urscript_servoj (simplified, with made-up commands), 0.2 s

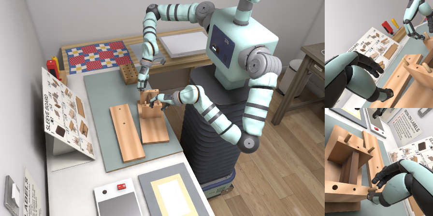R joints 60 60 -74 120 65 -55 53, 416 -113 1003, 0 0 -100, 71 70 0, 17, tips 13 25 104, 20 54 105, 5 54 105. L joints 22 40 -36 131 41 -73 58, 408 81 1042, 26 -25 -93, -83 44 -35, 36, tips 13 -15 105, 18 -64 106, 4 -64 105. Torso joints 372. Base. Camera 721 860 1867, -28 -65 -70, -93 35 5
right: servoj([1.0433, 1.0497, -1.2932, 2.0879, 1.1294, -0.9681, 0.9275])
right: rq_move(201)
right: set_thumb([0.013, 0.025, 0.104])
right: set_index([0.020, 0.054, 0.105])
right: set_middle([0.005, 0.054, 0.105])
left: servoj([0.3757, 0.6919, -0.6313, 2.2881, 0.7202, -1.2804, 1.0037])
left: rq_move(141)
left: set_thumb([0.013, -0.015, 0.105])
left: set_index([0.018, -0.064, 0.106])
left: set_middle([0.004, -0.064, 0.105])
set_torso([0.372])
set_base([0.000, 0.000, 0.0000])

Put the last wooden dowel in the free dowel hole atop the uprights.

right: servoj([1.0549, 1.0572, -1.2894, 2.1000, 1.1449, -0.9785, 0.9339])
right: rq_move(202)
right: set_middle([0.006, 0.054, 0.105])
left: rq_move(139)
left: set_thumb([0.013, -0.014, 0.105])
left: set_index([0.018, -0.063, 0.106])
left: set_middle([0.003, -0.064, 0.106])
set_base([0.000, 0.000, -0.0006])
